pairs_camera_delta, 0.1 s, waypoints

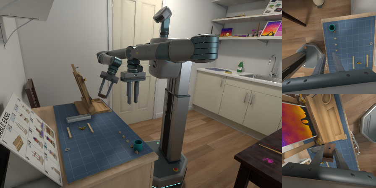R -277 11 1132, -37 92 9, 92 36 15, 43. L -48 40 868, -5 95 31, -84 13 -53, 30. Base. Camera 1324, 5 -95 -31

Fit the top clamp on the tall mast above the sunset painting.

R: position x=-43 y=-74 z=+2 rotation rx=+9.6 ry=-38.0 rz=+15.3 grip=-10 | L: position x=-1 y=+0 z=+0 rotation rx=+0.2 ry=+0.2 rz=+0.5 grip=+1 | base forward=+0 left=+0 turn_left=+0.0
